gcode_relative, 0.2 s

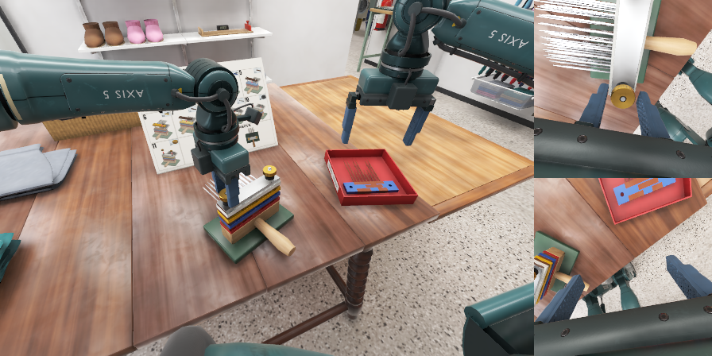R 441 -343 242, 0 0 -100, -34 -94 0, 110. L 455 -41 158, 0 0 -100, -93 -36 0, 39. Base. Camera 110 -24 488, 73 -21 -65, -28 -96 0

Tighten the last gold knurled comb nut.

T2 G91 G1 X-0.2 Y-0.5 Z-0.3 A0.1 B0.0 C25.1 S38.9
